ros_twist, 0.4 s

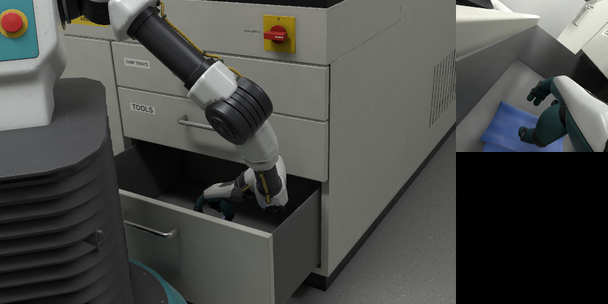R 255 -365 258, 10 23 -97, 67 70 24, 48, tips 15 15 124, 24 78 126, 6 77 125, -10 40 66, -22 39 60. Camera -1017 -198 1030, 90 -15 -41, -19 -98 -6

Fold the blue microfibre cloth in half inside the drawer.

twist: {linear: {x: -0.010, y: 0.012, z: -0.122}, angular: {x: -0.36, y: 0.11, z: 0.52}}
gripper: {position: 0.037}
thumb: {thumb_x: 0.001, thumb_y: 0.011, thumb_z: -0.001}
index: {index_x: 0.000, index_y: -0.008, index_z: -0.001}
middle: {middle_x: 0.000, middle_y: -0.006, middle_z: -0.001}
ring: {ring_x: 0.000, ring_y: -0.001, ring_z: -0.003}
little: {little_x: 0.000, little_y: 0.000, little_z: 0.000}
